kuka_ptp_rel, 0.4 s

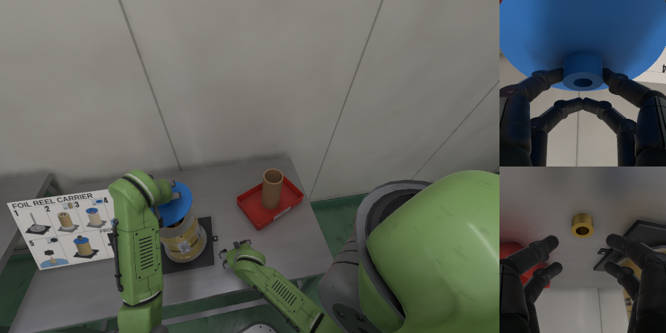R joints -18 -38 29 92 3 -62 -47, 407 -142 75, 53 -3 -85, 5 100 0, 53, tips 18 -35 146, 18 35 146, -18 35 146, -18 -35 146. L joints -24 2 35 96 131 121 58, 575 14 364, 57 -11 -81, 19 98 0, 35, tips 19 25 146, 18 -26 146, -18 -5 140, -18 5 140. Torso joints 822. Base. Camera 101 -39 927, 58 -32 -74, -48 -88 0

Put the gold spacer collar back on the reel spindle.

R: PTP_REL {A1 2.00, A2 7.13, A3 -3.50, A4 -8.38, A5 -1.53, A6 6.11, A7 -2.94}
R: GRIP(46.6)
R: SET_thumb({thumb_x 0.0, thumb_y 4.9, thumb_z -0.7})
R: SET_index({index_x 0.0, index_y -5.3, index_z 0.0})
R: SET_middle({middle_x 0.0, middle_y -5.3, middle_z 0.0})
R: SET_ring({ring_x 0.0, ring_y 5.3, ring_z 0.0})
L: PTP_REL {A1 0.13, A2 -0.81, A3 -3.01, A4 0.50, A5 2.92, A6 -4.99, A7 3.14}
L: GRIP(20.1)
